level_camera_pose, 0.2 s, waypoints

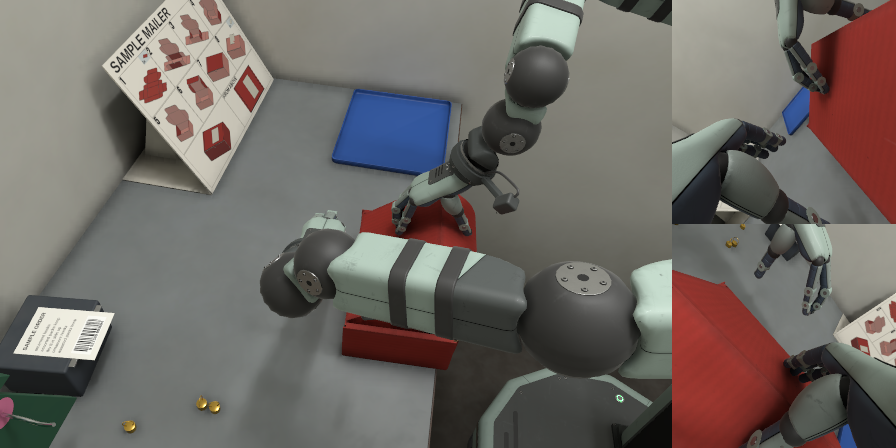R 154 591 541, 15 99 -3, -97 16 19, 81, tips 13 -11 103, 17 89 104, 4 90 105, -11 90 102. L 4 602 490, 7 94 33, -19 34 -92, 81, tips 13 11 103, 18 -86 105, 3 -90 106, -11 -91 102. Base. Camera 1504, 1 73 68, 100 -2 0
R538648385515599497403516519081t500500500i500500500m500500500r500500500 L501651373507594533481534408081t500500500i500500500m500500500r500500500 B500500500

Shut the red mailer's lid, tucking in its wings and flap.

Rt500501500i500502499m500499501r500499500 L501650373507594533481534408080t500499501i500497499
